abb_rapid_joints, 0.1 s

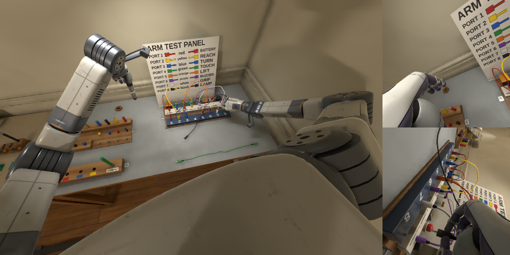R joints 26 73 -72 76 45 28 -42, 537 -506 104, 82 -28 -50, 35 94 4, 1, tips 18 34 106, 18 56 108, 7 45 63, -10 42 56, -22 42 51. L joints 64 7 -53 88 25 -99 53, 625 -13 356, 0 0 -100, -100 0 0, 96, tips 15 12 123, 21 -106 124, 4 -106 125, -13 -107 122, -28 -104 102. Torso joints 843. Base. Camera 112 -32 741, 48 -25 -84, -46 -89 0
T_ROB_R: MoveAbsJ [26.1,73.2,-71.7,76.4,45.2,28.4,-42.4], vmax, fine, tool0;
T_ROB_R: g_MoveTo 1.4;
T_ROB_R: Set_thumb [17.5,34.1,106.3];
T_ROB_R: Set_index [18.5,56.4,108.0];
T_ROB_R: Set_middle [6.6,44.7,62.7];
T_ROB_R: Set_ring [-9.9,42.2,56.0];
T_ROB_R: Set_little [-21.9,41.7,50.6];
T_ROB_L: MoveAbsJ [63.7,6.9,-52.6,88.0,25.3,-99.0,52.6], vmax, fine, tool0;
T_ROB_L: g_MoveTo 96.0;
T_ROB_L: Set_thumb [15.1,12.0,123.1];
T_ROB_L: Set_index [21.1,-105.6,124.2];
T_ROB_L: Set_middle [4.0,-106.2,125.3];
T_ROB_L: Set_ring [-12.5,-106.9,121.5];
T_ROB_L: Set_little [-28.1,-104.4,102.2];
Set_torso [843.2];
Set_base [0.0,0.0,0.0];

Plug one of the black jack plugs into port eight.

T_ROB_R: MoveAbsJ [25.1,71.0,-71.6,73.5,44.8,30.0,-44.0], vmax, fine, tool0;
T_ROB_R: g_MoveTo 0.0;
T_ROB_R: Set_thumb [18.2,39.7,103.9];
T_ROB_R: Set_index [19.5,50.8,104.9];
T_ROB_R: Set_middle [6.6,44.8,62.6];
T_ROB_R: Set_ring [-10.0,42.4,55.8];
T_ROB_R: Set_little [-21.5,41.7,50.5];
Set_base [0.0,0.1,0.0];
